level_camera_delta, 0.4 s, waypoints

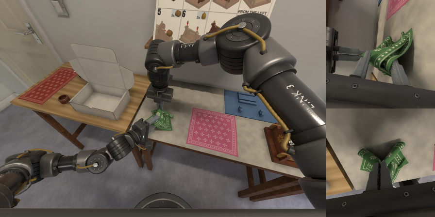R -13 501 429, 0 100 0, 96 0 -29, 3. L -34 525 359, 63 23 74, -15 97 -17, 40. Base. Head 0 50. Camera 599, 0 77 64, 100 0 0

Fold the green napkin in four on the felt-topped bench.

R500500500500500500503 L500495499504500496484 B500500501
